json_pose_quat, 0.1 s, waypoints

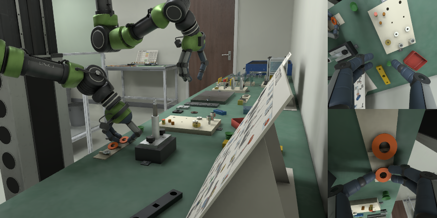R 249 35 6, -6 33 -94, -100 -1 6, 27, tips 0 -22 130, 12 20 130, -12 24 131. L 443 198 212, 0 0 -100, 50 87 0, 40, tips 0 29 145, 12 -28 146, -12 -28 146. Base. Camera 711 -693 313, -39 89 -23, 92 39 -3
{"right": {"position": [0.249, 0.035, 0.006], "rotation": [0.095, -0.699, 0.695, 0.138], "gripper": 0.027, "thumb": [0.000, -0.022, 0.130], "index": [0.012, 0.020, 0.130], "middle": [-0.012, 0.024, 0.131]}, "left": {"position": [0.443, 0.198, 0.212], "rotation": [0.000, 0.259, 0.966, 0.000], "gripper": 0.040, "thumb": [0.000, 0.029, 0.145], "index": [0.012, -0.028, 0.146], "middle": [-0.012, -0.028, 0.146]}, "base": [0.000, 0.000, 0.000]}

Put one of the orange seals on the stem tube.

{"right": {"position": [0.249, 0.036, 0.020], "rotation": [0.097, -0.698, 0.696, 0.138], "gripper": 0.020, "thumb": [0.000, -0.018, 0.128], "index": [0.012, 0.019, 0.131], "middle": [-0.012, 0.019, 0.130]}, "left": {"position": [0.443, 0.199, 0.212], "rotation": [0.000, 0.260, 0.966, 0.001], "gripper": 0.041, "middle": [-0.012, -0.029, 0.146]}, "base": [0.000, -0.001, 0.000]}
